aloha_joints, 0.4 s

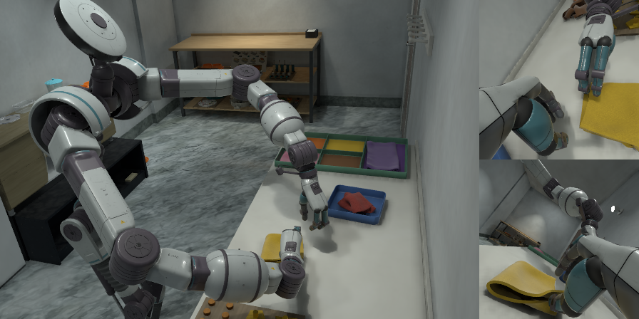R joints 67 41 -75 66 -21 61 70, 710 -110 60, 3 70 -71, 2 71 70, 39, tips 21 28 153, 30 87 154, 6 88 155. L joints 101 26 -109 82 83 -46 15, 761 10 94, -17 17 -97, -68 69 24, 29, tips 21 -34 153, 30 -83 154, 6 -83 155. Torso joints 530. Base. Camera 842 -1306 1024, -21 87 -45, 98 20 -7
[1.759, 0.454, -1.896, 1.426, 1.444, -0.812, 0.257, 0.24, 0.021, -0.034, 0.153, 0.030, -0.083, 0.154, 0.006, -0.083, 0.155, 1.165, 0.710, -1.306, 1.160, -0.359, 1.059, 1.227, 0.32, 0.021, 0.028, 0.153, 0.030, 0.087, 0.154, 0.006, 0.088, 0.155, 0.530, 0.000, 0.000, 0.000]

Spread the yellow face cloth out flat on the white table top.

[1.759, 0.454, -1.896, 1.426, 1.443, -0.812, 0.258, 0.25, 0.021, -0.034, 0.153, 0.030, -0.082, 0.154, 0.006, -0.083, 0.155, 1.164, 0.714, -1.304, 1.160, -0.358, 1.064, 1.225, 0.27, 0.021, 0.032, 0.153, 0.030, 0.085, 0.154, 0.006, 0.083, 0.155, 0.530, 0.000, 0.000, 0.000]
